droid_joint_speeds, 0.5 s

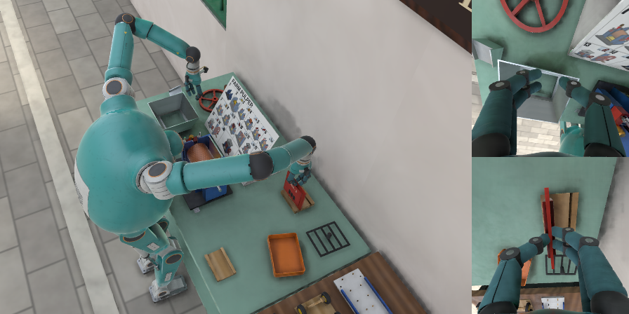R joints 115 56 -123 71 125 -63 24, 578 -296 146, 0 0 -100, 100 -1 0, 0, tips 0 -8 144, 12 8 146, -12 8 145. L joints 119 90 -118 116 -77 66 -37, 404 342 170, 0 0 -100, 19 -98 0, 26, tips 0 22 145, 12 -21 146, -12 -22 147. Torso joints 469. Base. Camera -180 -1081 1581, 32 55 -77, 89 -46 4

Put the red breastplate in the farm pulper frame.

[0.04, 0.02, 0.02, 0.00, 0.00, -0.06, 0.00, 1.00, 0.000, 0.000, 0.000, 0.000, 0.000, 0.000, 0.000, 0.000, 0.000, 0.00, 0.00, 0.00, 0.00, 0.00, 0.00, 0.00, 0.79, 0.000, 0.000, 0.000, 0.000, 0.000, 0.000, 0.000, 0.000, 0.000, 0.000, 0.000, 0.000, 0.000]
